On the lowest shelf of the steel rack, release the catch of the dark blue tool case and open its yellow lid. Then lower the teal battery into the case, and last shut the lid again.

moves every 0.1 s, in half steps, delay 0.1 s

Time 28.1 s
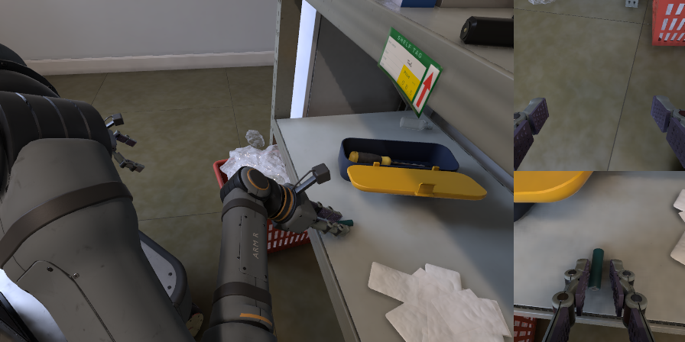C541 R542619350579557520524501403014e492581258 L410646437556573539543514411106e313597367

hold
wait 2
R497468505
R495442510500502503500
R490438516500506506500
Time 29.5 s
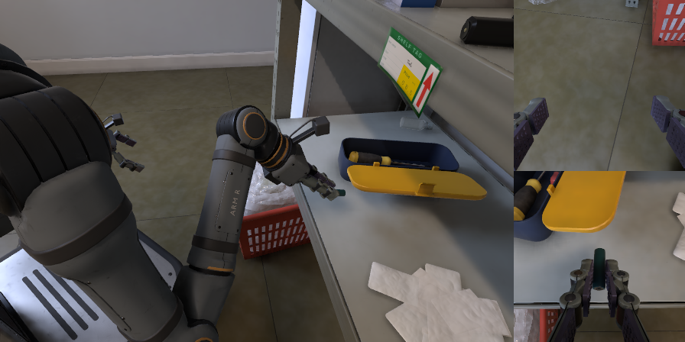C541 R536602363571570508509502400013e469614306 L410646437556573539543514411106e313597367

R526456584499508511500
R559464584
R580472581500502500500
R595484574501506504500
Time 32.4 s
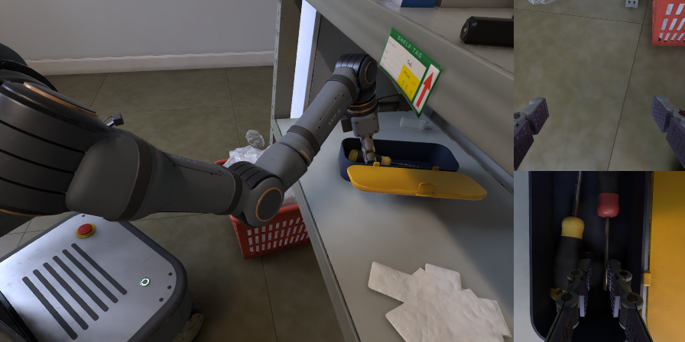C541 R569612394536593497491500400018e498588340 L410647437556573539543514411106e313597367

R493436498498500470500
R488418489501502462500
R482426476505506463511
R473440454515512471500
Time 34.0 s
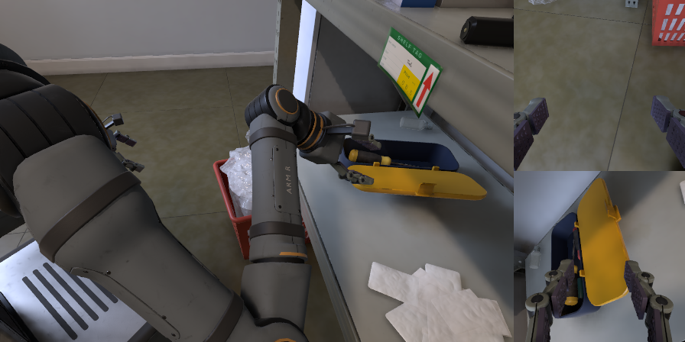C541 R553589360584551519475566430057e503583272 L410646437556573538543514411106e313597367

R489514470534516484507
R495514473534516484500
R506516473532516485500
R530522476523512487500
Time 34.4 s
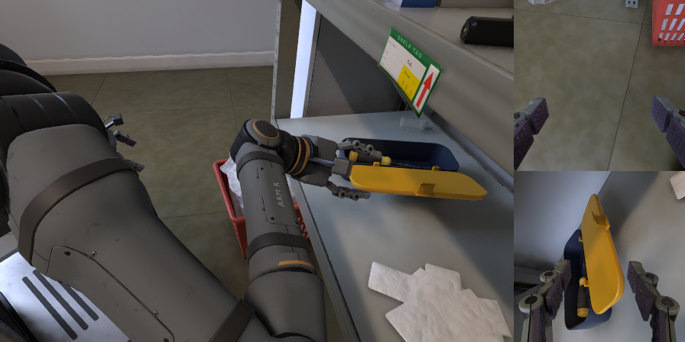C541 R552592355591537519477583449064e505571263 L410647437556573538543514411106e313597367

R555526481515506492500
R583534485507504496500
R591534489
R566526493
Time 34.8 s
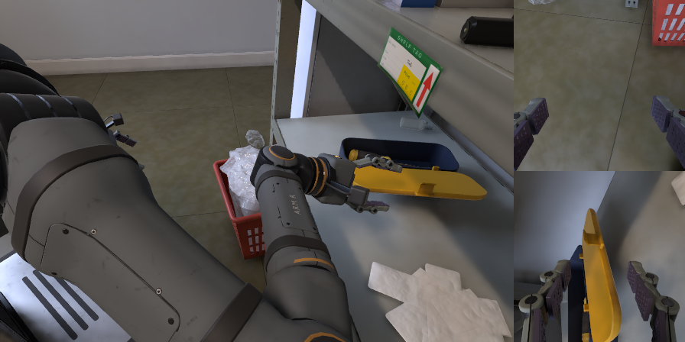C541 R566598352593532518479587455064e507564262 L410647437556573539543514411106e313597367

hold
hold
hold
hold
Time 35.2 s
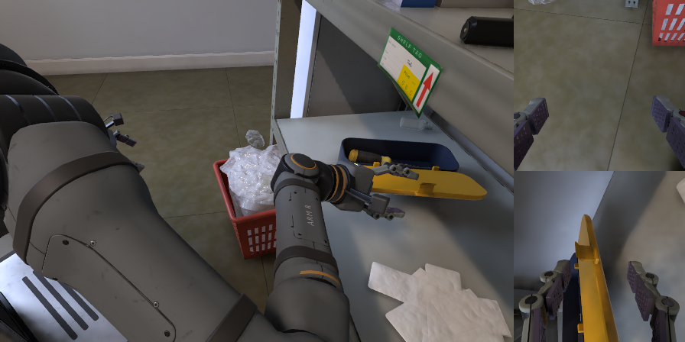C541 R569599352593532519478587455064e506566263 L410646437556573539543514411106e313597367

R516498510500494500500
R536498519501488499500
R547496526501484499500
R544494525497484500483
R528482523484490503500
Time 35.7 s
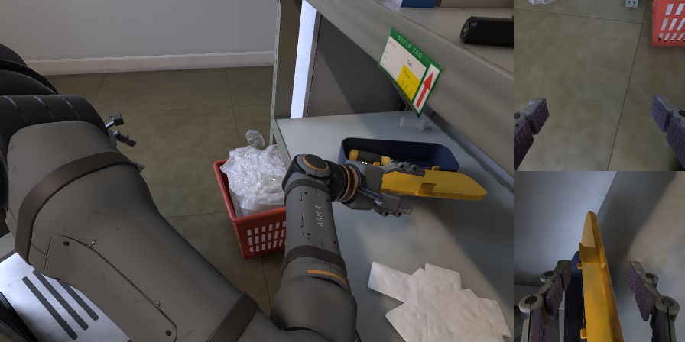C541 R576599356591532525482587454064e507566264 L410646437556573539543514411106e313597367

R513468518470496505500
R503456519460498506500
R501452523457498506500
R502454533457496506500
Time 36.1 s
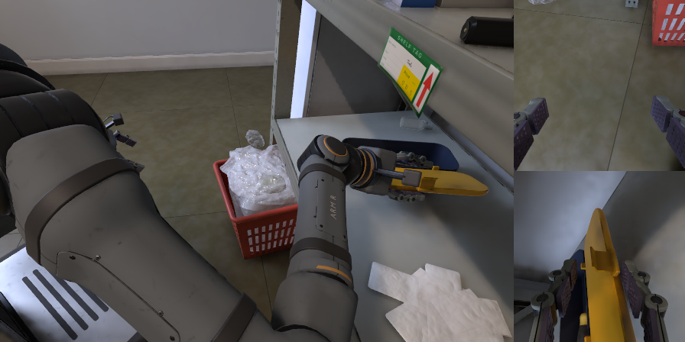C541 R579594359589540521481575437047e505579272 L410646437556573539543514411106e313597367

R503456537459494505500
R505458541457494503500
R503462543457494503500
R503468546457492503500
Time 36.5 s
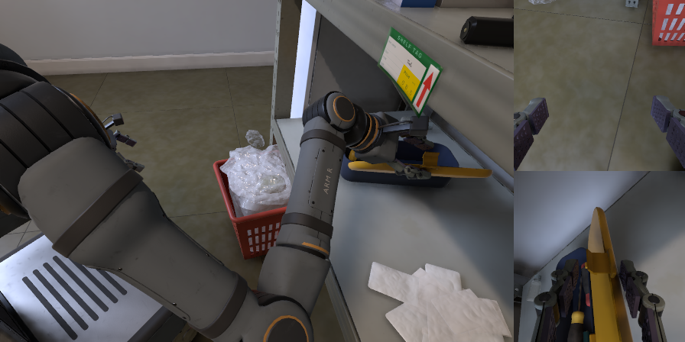C541 R580586366587547511481554418047e501595296 L410646437556573539543514411106e313597367

R503474546459492502500
R504480544459492502500
R504484544459490502500
R506488546459490505500
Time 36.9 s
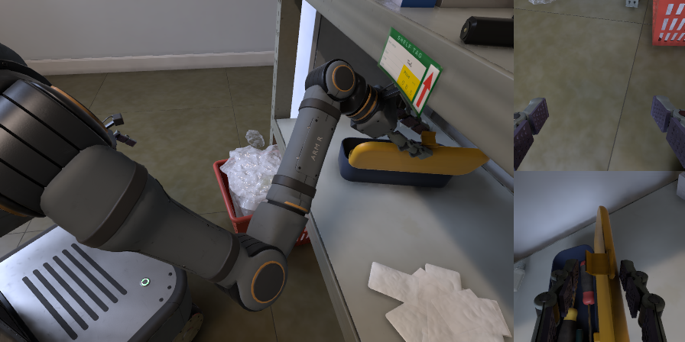C541 R580582374586551502485529405047e497599319 L410646437556573539543514411106e313597367

R504490547459490505500
R504494547459490505500
R504498544459490505500
R505500541459492505500
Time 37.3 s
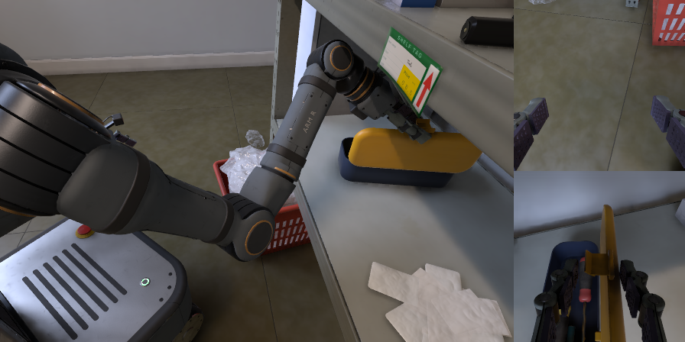C541 R581580383585553493491501400047e493595335 L410647437556573539543514411106e313597367

R505502541457492506500
R503506540457492506500
R505510541460492506504
R504520547469492501500
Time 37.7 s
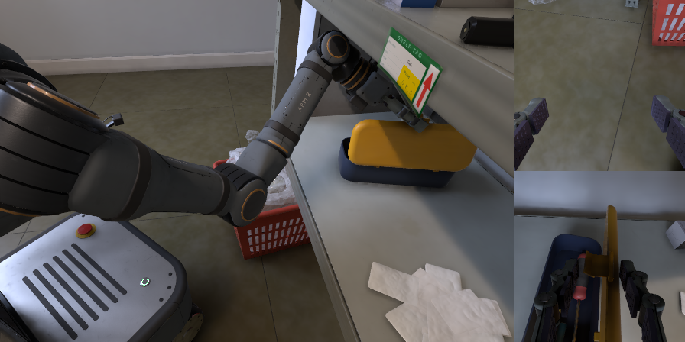C541 R582582391583553482496473404047e491590347 L410647437556573539543514411106e313597367

R504528553477488499516
R505542551489478496500
R509552543499468501517
R510560529502464511500
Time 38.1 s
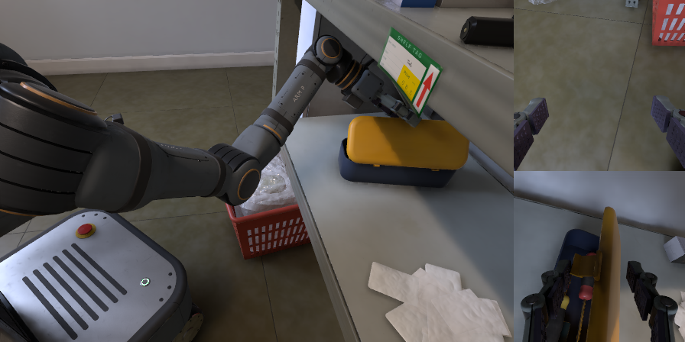C541 R583588401585550483505460409064e488589350 L410647437556573538543514411106e313597367

R510558515503466521500
R508538503502478517500
R504518499501490510500
hold
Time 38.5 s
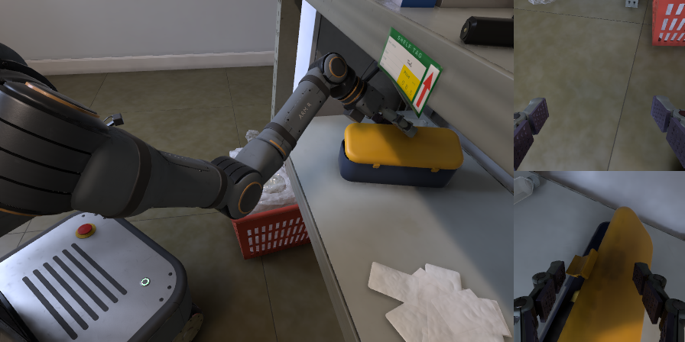C541 R585597404581558499526462411075e490591345 L410647437556573539543514411106e313597367

hold
hold
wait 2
R500498494
hold
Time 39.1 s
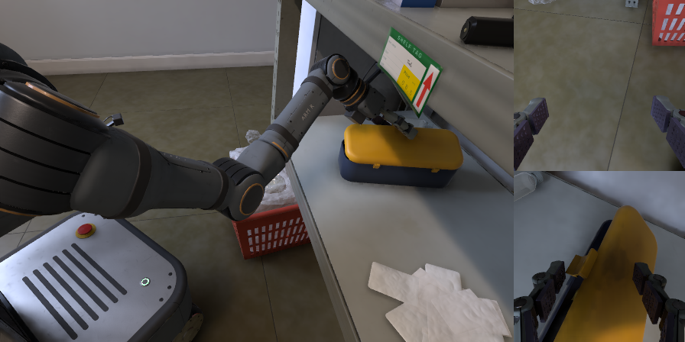C541 R585597404581559499527462411075e491591345 L410647437556573538543514411106e313597367

hold
hold
R504502504489500502500
R508508512476502503500
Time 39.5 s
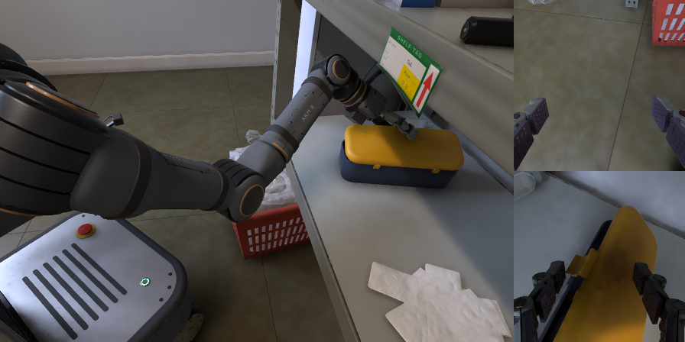C541 R585598404581559499527462411075e491590345 L410647437556573538543514411106e313597367

R509518516466502504500
R503526513463502503500
R499528511463500503500
R497526508469498504500
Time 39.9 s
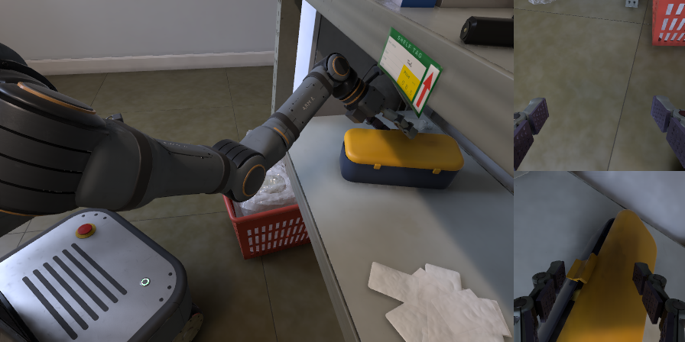C541 R587602406580559485526444421075e491582354 L410647437556573539543514411106e313597367

R496528511474498504500
R495532512481500503500
R496524511489500502500
R497514505
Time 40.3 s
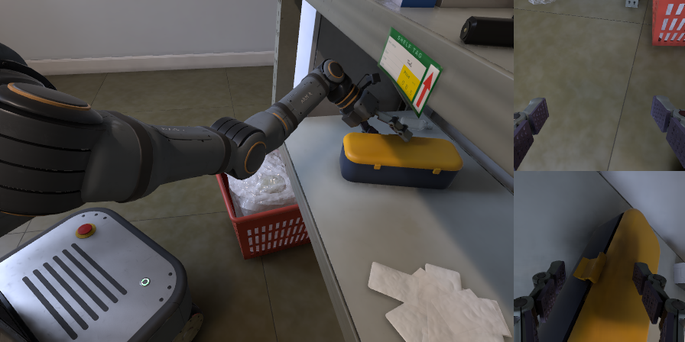C541 R586607408579557475527432432075e492575359 L410647437556573539543514411106e313597367

hold
R497504500
R497504500
hold
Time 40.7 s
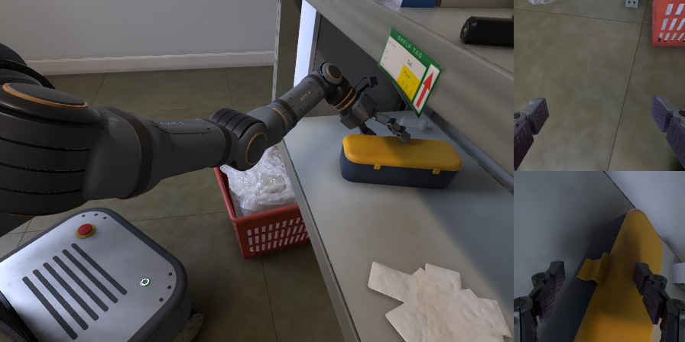C541 R586608409579556475528431433076e492575359 L410647437556573539543514411106e313597367

hold
R497502500503500500505
R494498502
R477488513
R452474521506504500512
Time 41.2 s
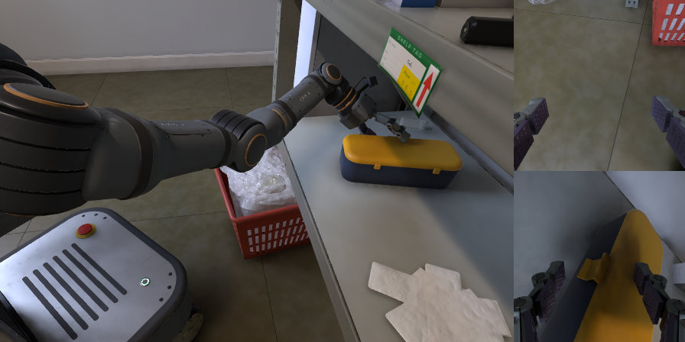C541 R585608409579556475528431433077e491576359 L410647437556573538543514411106e313597367

R430452514516512494500
R416442499526518490510
R410436486530524489500
R409436482533526489514
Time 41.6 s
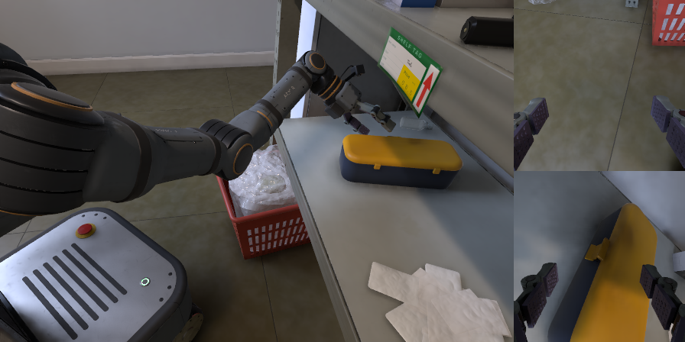C541 R572600411579556476521439423096e482585358 L410647437556573538543514411106e313597367

R409434482533526489500
R415440482530526489500
R443458487520518493500
R474480491
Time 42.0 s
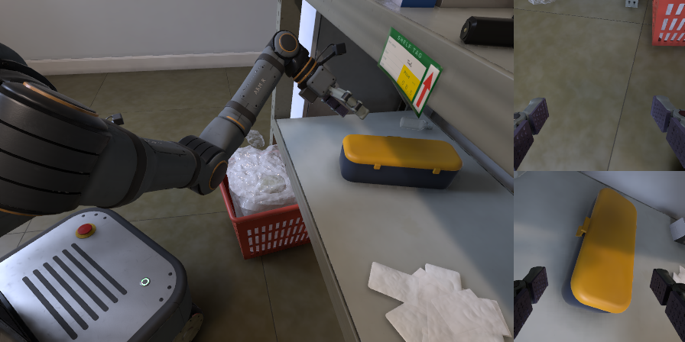C541 R556588408579557476505456410106e471590359 L410647437556573538543514411106e313597367

hold
hold
hold
hold
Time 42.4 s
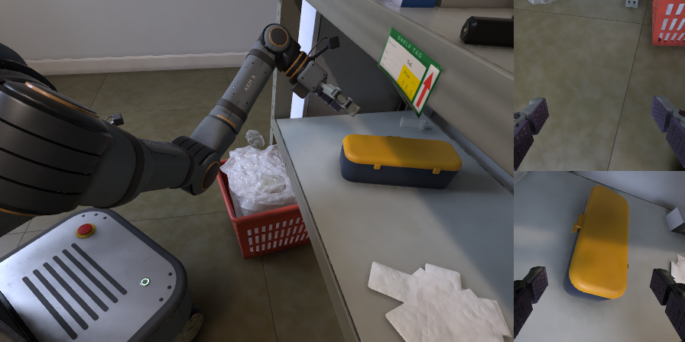C541 R554587407579556475502457410106e470590359 L410647437556573538543514411106e313597367

hold
R499498501
hold
hold
R500498500
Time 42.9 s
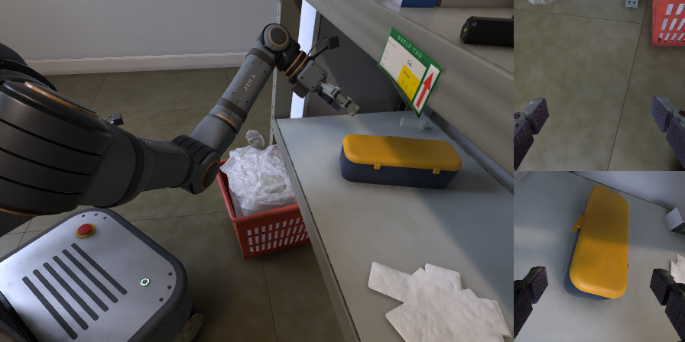C541 R554587408579556475502457410106e470590360 L410647437556573538543514411106e313597367

hold
hold
hold
hold
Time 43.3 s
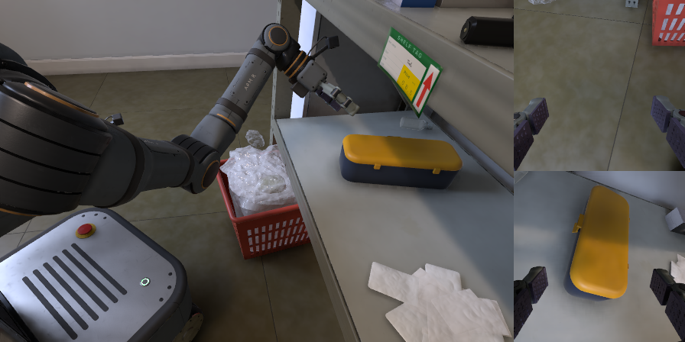C541 R554587408579556475502457410106e470589360 L410647437556573538543514411106e313597367

hold
hold
hold
hold
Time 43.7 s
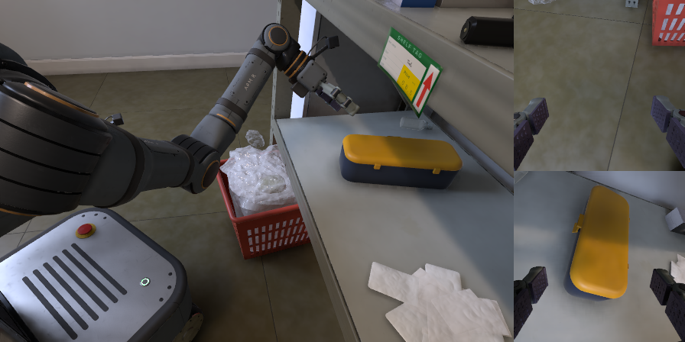C541 R554587408579556475502457410106e470589360 L410647437556573538543514411106e313597367

done
